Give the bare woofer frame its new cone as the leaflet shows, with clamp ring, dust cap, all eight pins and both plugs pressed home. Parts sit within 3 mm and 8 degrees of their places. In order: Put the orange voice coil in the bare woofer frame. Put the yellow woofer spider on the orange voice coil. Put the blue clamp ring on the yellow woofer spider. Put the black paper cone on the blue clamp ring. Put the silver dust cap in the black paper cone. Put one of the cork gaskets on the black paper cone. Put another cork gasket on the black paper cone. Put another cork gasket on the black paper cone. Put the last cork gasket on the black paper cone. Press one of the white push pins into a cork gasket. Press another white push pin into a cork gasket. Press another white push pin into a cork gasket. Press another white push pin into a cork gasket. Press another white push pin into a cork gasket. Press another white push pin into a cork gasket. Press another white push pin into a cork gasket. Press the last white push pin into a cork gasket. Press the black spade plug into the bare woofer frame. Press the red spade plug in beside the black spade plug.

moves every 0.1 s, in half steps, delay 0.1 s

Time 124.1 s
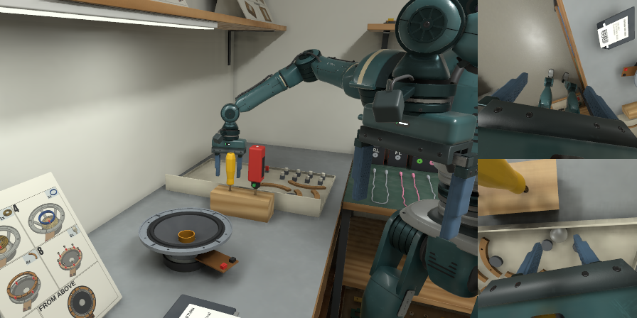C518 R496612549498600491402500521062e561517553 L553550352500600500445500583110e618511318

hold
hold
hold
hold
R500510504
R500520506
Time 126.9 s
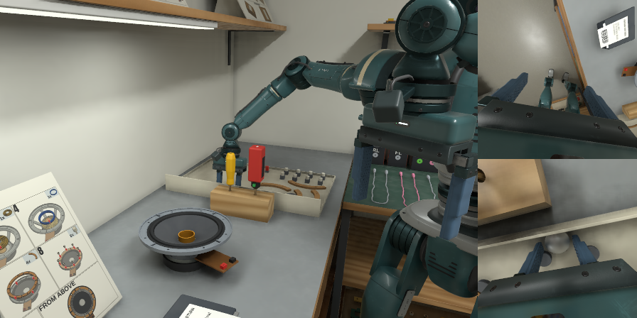C518 R496628551495599487407500536057e553523550 L553550352500600500445500583110e618511318

hold
R500500500
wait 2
R500500500500500500494
hold
R500500500500500500494
hold
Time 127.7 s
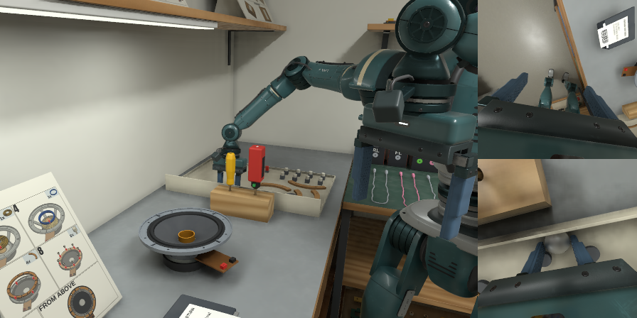C518 R496629551495599487407500536047e553523550 L553550352500600500445500583110e618511318

R500500500500500500494
hold
R500500500500500500494
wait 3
R500488502
R500472504
R500454506
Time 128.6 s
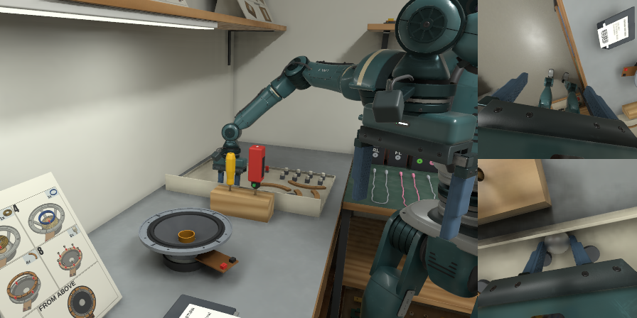C518 R496628551495599487407500536046e554522550 L553550352500600500445500583110e618511318

R496440508e535484514
R490422509
R484408507
R478402507
R470404506
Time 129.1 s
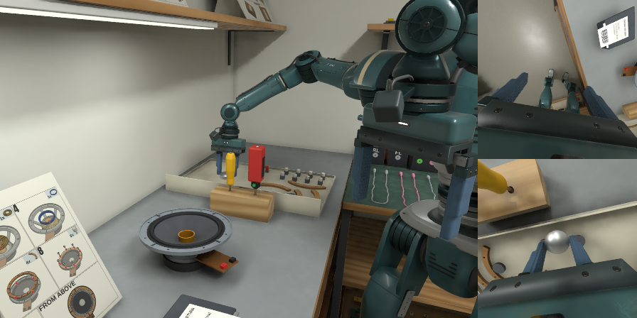C518 R494609553495599488407500536046e562518553 L553550352500600500445500583110e618511318

R464412494
R457420478
R448436457
R440452437
R440464425
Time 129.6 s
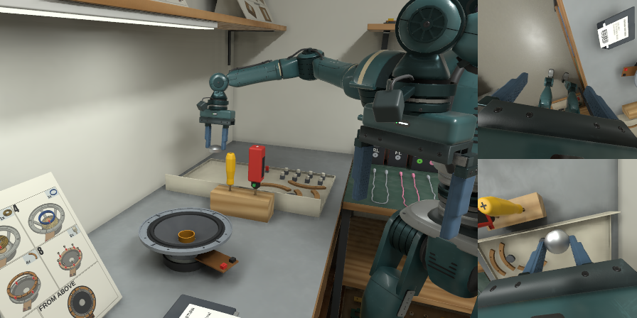C518 R484586549495599488407500536046e560517552 L553550352500600500445500583110e618511318

R441472417
R447482413500504500500
R455492408500510500500
R465500404500516500500
R476506399500518500500
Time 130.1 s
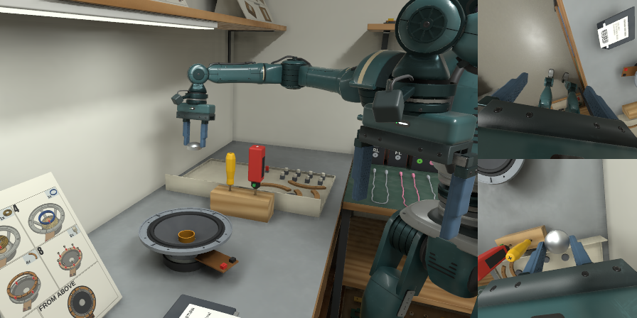C518 R469579526495599488408501539046e546524545 L553550352500600500445500583110e618511318

R488510398500516502500e473508477
R496512398498516502500
R504514398498518500500
R508516397500516500500
R510516399500516500500
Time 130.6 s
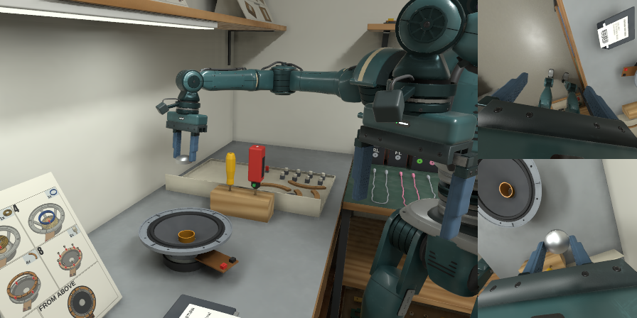C518 R466582498493599489416500554046e537528538 L553550352500600500445500583110e618511318

R511518403498516500500e468512468
R515522403498512500500
R517524401500508500500
R521532401
R521538407
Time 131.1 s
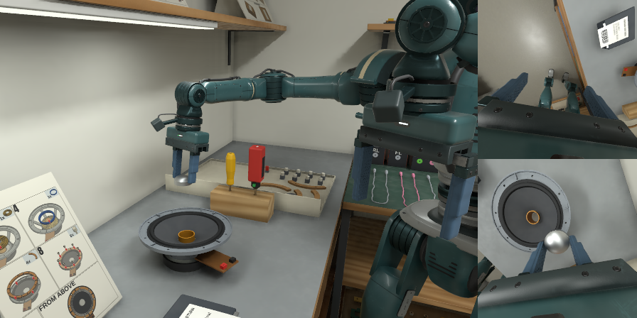C518 R470587471491599490423500564046e529533528 L553550352500600500445500583110e618511318

R520546425498500500500
R517552443
R508552467
R501548488
R498532498
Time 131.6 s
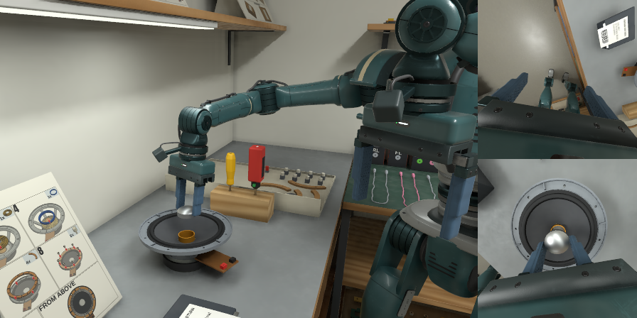C518 R474600452492599490423500564046e523540518 L553550352500600500445500583110e618511318

R498516502
R498506502
hold
R500500500
hold
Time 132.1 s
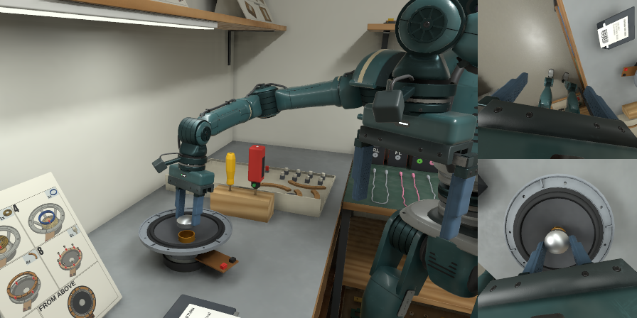C518 R474605452491599489423500564046e523541518 L553550352500600500445500583110e618511318

hold
R500508500
R498516500
R498524500502500500500
R500526500
R500518500
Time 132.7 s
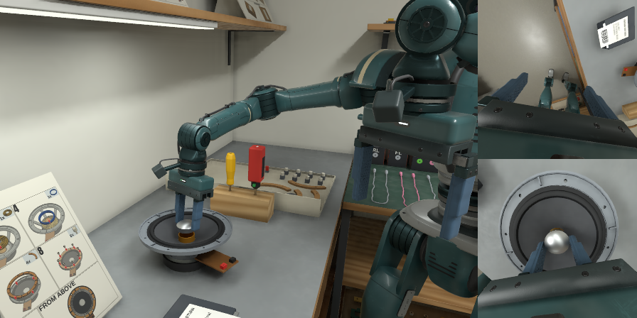C518 R474609452492599490423500564046e523542517 L553550352500600500445500583110e618511318

R500508500
R500504500
hold
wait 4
R500502500
hold
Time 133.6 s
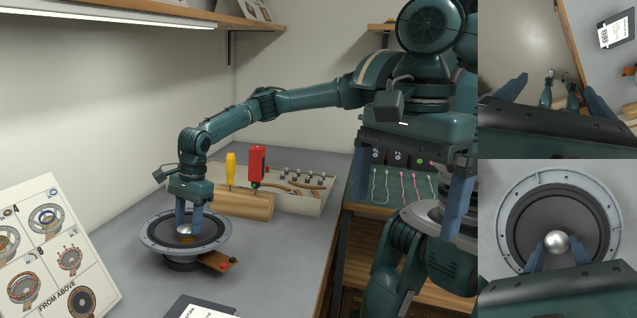C518 R474611452491599490423500564046e523543516 L553550352500600500445500583110e618511318

R498504500
R498506502
R500506502
R500504502
R500504500
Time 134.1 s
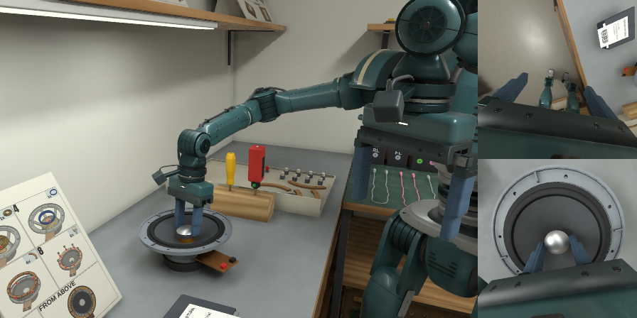C518 R473612452492599490423500564046e523544516 L553550352500600500445500583110e618511318

R500504500
R500504500
R500504500
R498506498
hold
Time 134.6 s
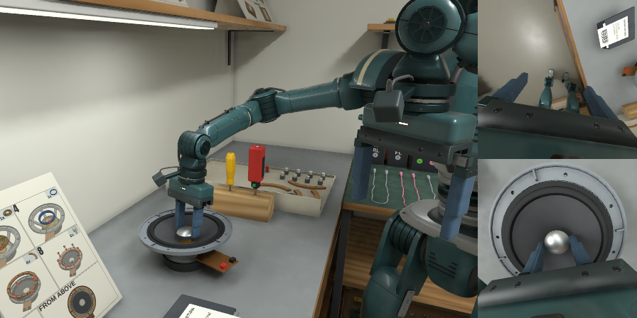C518 R473613452491599490423500564046e523544516 L553550352500600500445500583110e618511318

R500504500
R502504500
hold
R502506500
R502508500
R500500500
hold
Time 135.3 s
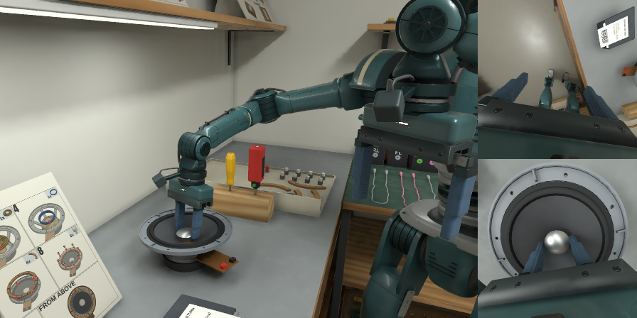C518 R473614452491599490423500564046e523544516 L553550352500600500445500583110e618511318

hold
hold
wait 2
R502500500
R504502500
hold
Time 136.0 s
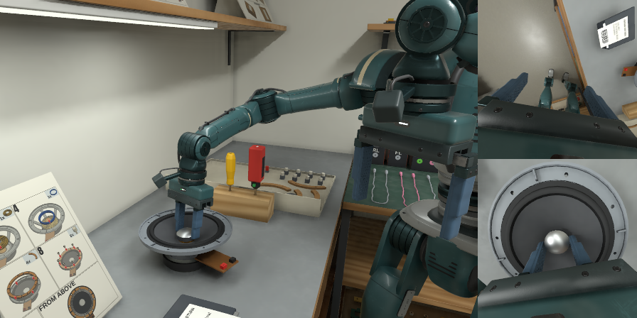C518 R473613452491599490423500564046e523544516 L553550352500600500445500583110e618511318

R502504502
hold
R502506502
hold
R502508502
hold
R500510502
hold
R500512502
hold
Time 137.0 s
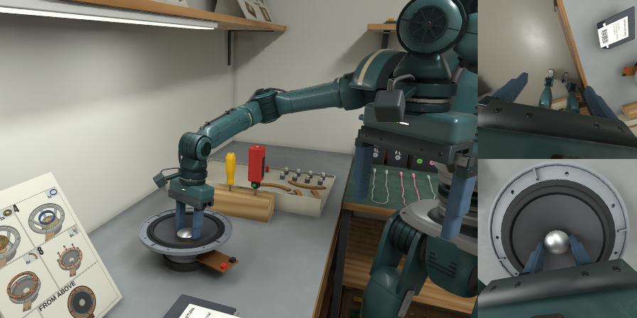C518 R474614452491599489423500564046e523545516 L553550352500600500445500583110e618511318

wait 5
R500512502502500498490
hold
R502512502
R502514502
hold
hold
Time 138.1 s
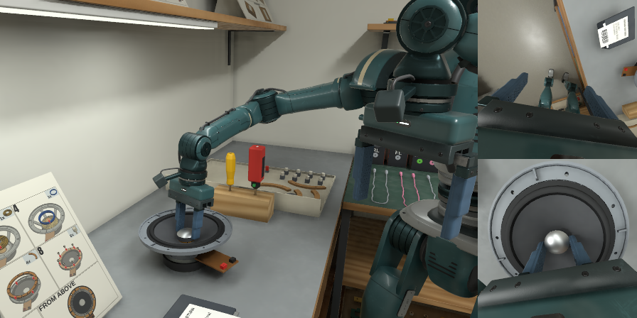C518 R473614452491599490423500564046e523545516 L553550352500600500445500583110e618511318

R500514500
hold
R500516500
hold
R500518500
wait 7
R500514500
R500512502
R500508500
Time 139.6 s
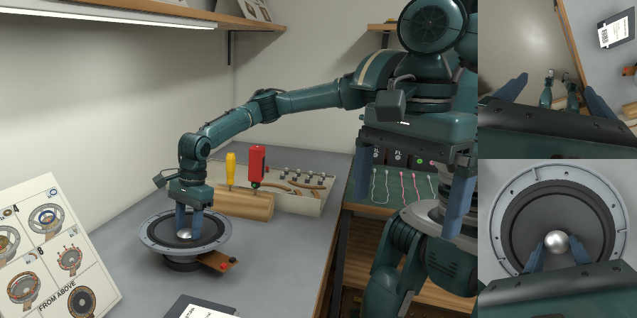C518 R473614452491599490423500564046e523545516 L553550352500600500445500583110e618511318

R500504500
R500502500
hold
R500500500
hold
R500498500
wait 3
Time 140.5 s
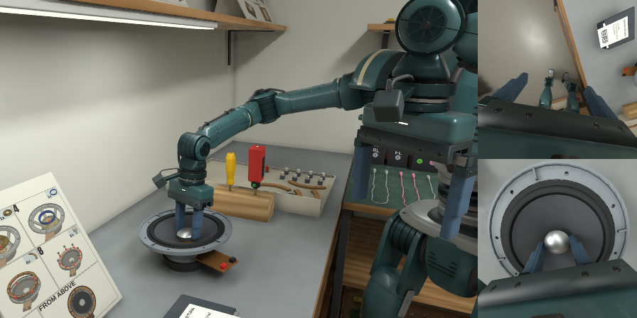C518 R474614452492599490423500564046e523545516 L553550352500600500445500583110e618511318

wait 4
R502500500
hold
R500498502
hold
R500498500
hold
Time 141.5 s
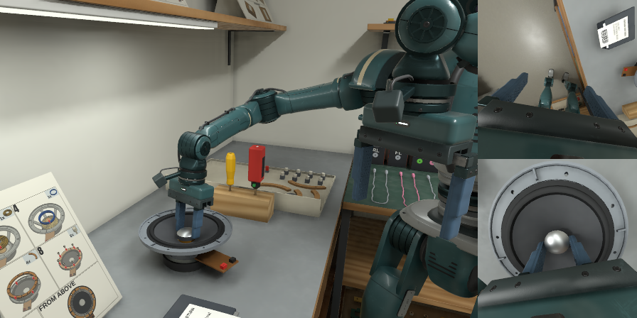C518 R474613452492599490423500564046e523544516 L553550352500600500445500583110e618511318

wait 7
R502502500
R502504500
R500506500
R500506500
R500504500
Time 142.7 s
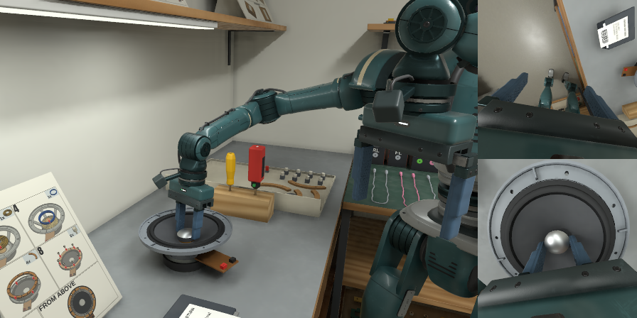C518 R474614452492599490423500564046e523545516 L553550352500600500445500583110e618511318

R500506500
R500510500
R500512500
R500514500
R500516500
R500518500
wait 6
R500514500
R500508500
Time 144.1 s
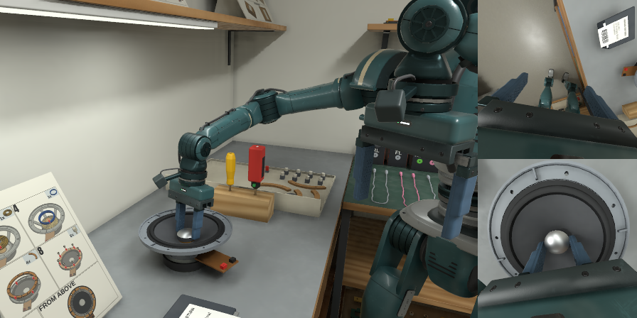C518 R474614452491599490423500564046e523545516 L553550352500600500445500583110e618511318

R500506500
R500502500
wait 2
R500502500500500500514
R500502500500500500504
hold
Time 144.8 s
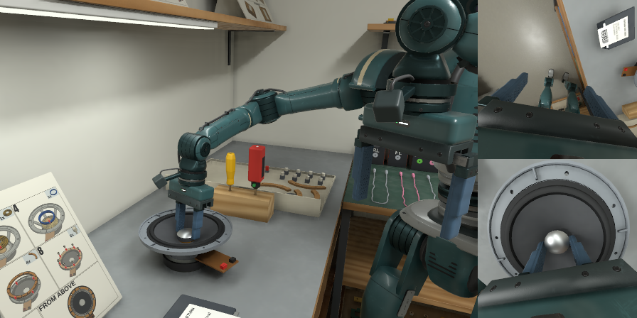C518 R474614452492599490423500564047e523545516 L553550352500600500445500583110e618511318

hold
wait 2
R500488500
R500474498
R498456500500502500500
R496446502500504500500
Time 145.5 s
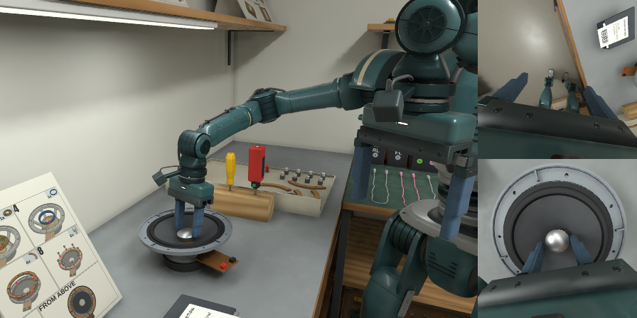C518 R474611452492599490423500564050e523544516 L553550352500600500445500583110e618511318

R497450510500516500500
R499460520502528498500
R500464536502534498500
R499466552500536498500
R498468568500536498500
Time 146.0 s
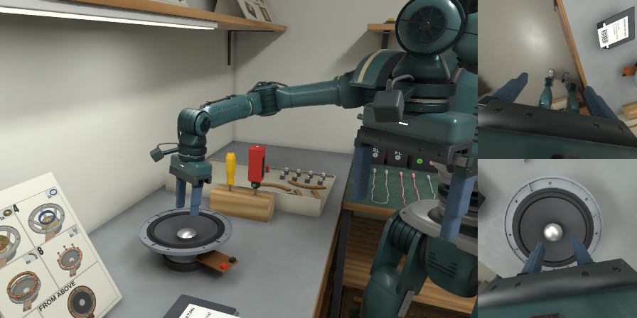C518 R473599456491599493437500577050e524540520 L553550352500600500445500583110e618511318

R498470580500536498500
R501476590502536498500
R503482594502536498500
R503484598500536498500
R506484600500536498500
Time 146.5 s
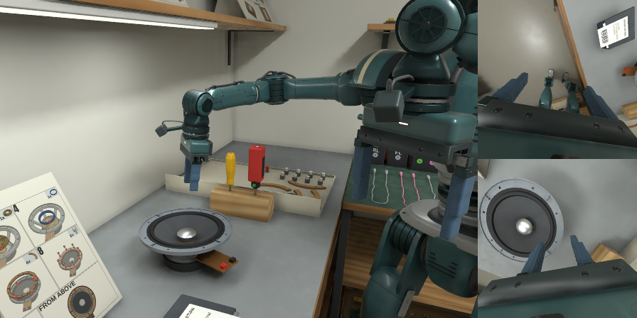C518 R473591479490599496467500594050e533533533 L553550352500600500445500583110e618511318

R509488596502536498500
R511492590502534498500
R517496585502532498500
R521502585500528498500
R523506589500524498500
